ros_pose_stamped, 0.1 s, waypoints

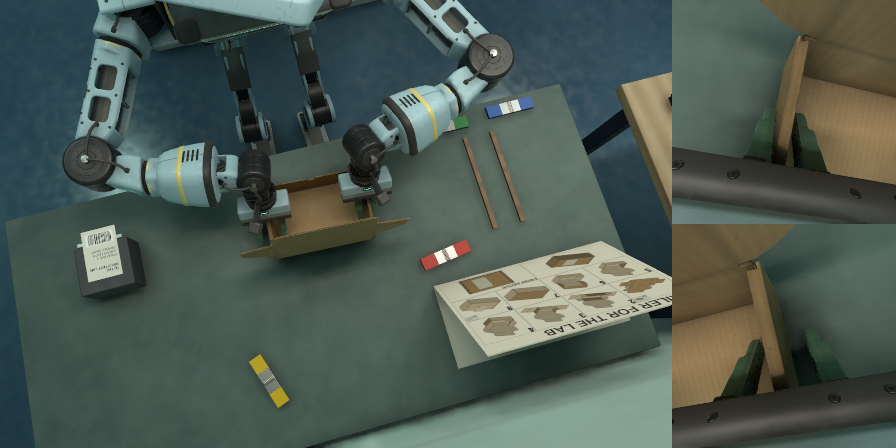R 554 -106 824, 44 -3 -90, -7 -100 0, 46. L 562 120 831, 45 -4 -89, -6 -100 2, 19. Base. Camera 805 -29 1986, -20 6 -98, 26 97 1
right_pose: {position: {x: 0.5541, y: -0.1059, z: 0.8242}, orientation: {x: 0.973, y: -0.035, z: 0.227, w: 0.007}}
right_gripper: {position: 0.0460}
left_pose: {position: {x: 0.5619, y: 0.1199, z: 0.8313}, orientation: {x: 0.972, y: -0.026, z: 0.232, w: 0.016}}
left_gripper: {position: 0.0186}
base: {forward: 0.0000, left: 0.0000, turn_left: 0.000}

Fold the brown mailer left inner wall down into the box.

right_pose: {position: {x: 0.5547, y: -0.1087, z: 0.8155}, orientation: {x: 0.971, y: -0.034, z: 0.234, w: 0.026}}
right_gripper: {position: 0.0490}
left_pose: {position: {x: 0.5628, y: 0.1219, z: 0.8312}, orientation: {x: 0.972, y: -0.026, z: 0.232, w: 0.014}}
left_gripper: {position: 0.0108}
base: {forward: 0.0000, left: 0.0005, turn_left: 0.000}
